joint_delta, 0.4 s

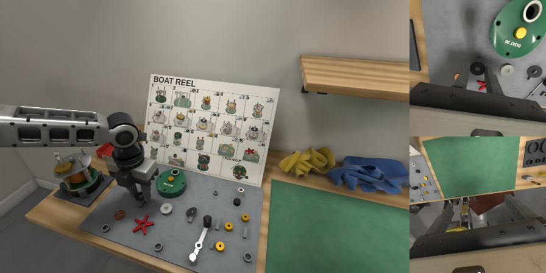R joints 132 64 -98 100 -66 115 -140, 370 -330 362, 0 0 -100, 0 -100 0, 110. L joints 94 56 -113 104 87 -69 44, 427 269 39, 0 0 -100, -8 -100 0, 31. Torso joints 418. Base. Head 13 36. Camera 126 20 482, 79 18 -58, 23 -97 0

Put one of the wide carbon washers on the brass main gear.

R500499501499500501500500 L585577538517557395484497 B500500500
